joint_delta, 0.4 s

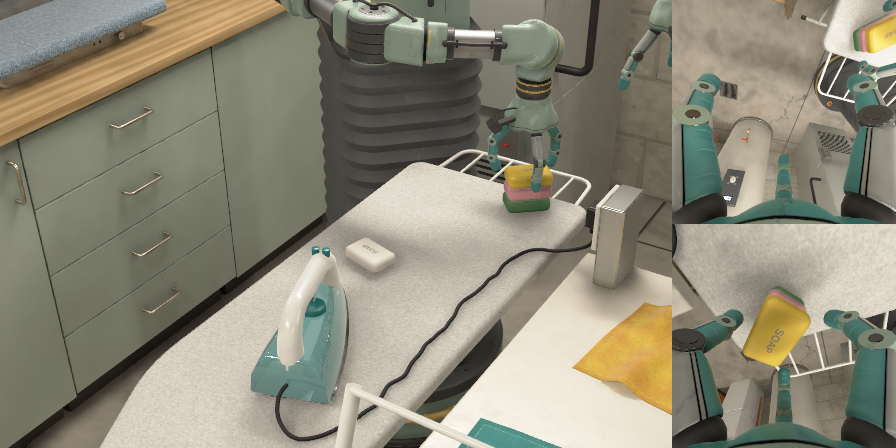R joints 90 -9 -93 67 -123 106 47, 499 136 951, 0 0 -100, -100 8 0, 100, tips 0 -58 146, 50 29 147, -50 29 147. L joints 112 48 -97 78 -123 128 -106, 542 364 1123, 0 0 -100, 0 -100 0, 142, tips 0 82 147, 71 -41 147, -71 -41 147. Torso joints 378. Camera 1985 -434 1799, -85 12 -52, 17 99 -4

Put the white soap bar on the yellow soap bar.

R532539510525515525509501t500500500i501500500m499500500 L500500500500500500501500
